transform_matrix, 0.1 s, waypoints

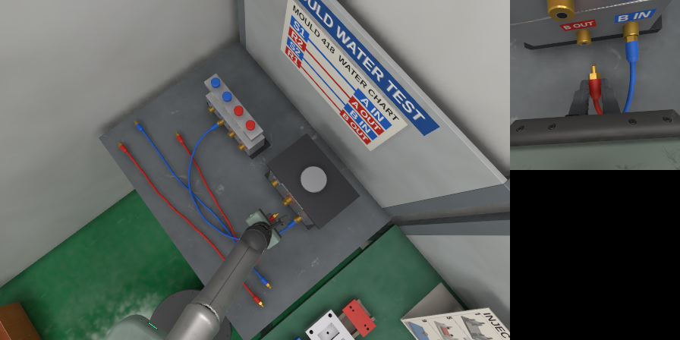R 651 -26 68, 43 -5 -90, -33 -94 -11, 16. Camera 579 -2 1137, 17 10 -98, 55 -84 1
matrix: 0.843 -0.329 0.426 0.651 -0.342 -0.938 -0.047 -0.026 0.415 -0.106 -0.904 0.068; gripper: 0.016

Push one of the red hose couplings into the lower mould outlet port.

matrix: 0.845 -0.322 0.426 0.668 -0.336 -0.941 -0.045 -0.020 0.415 -0.105 -0.903 0.055; gripper: 0.000
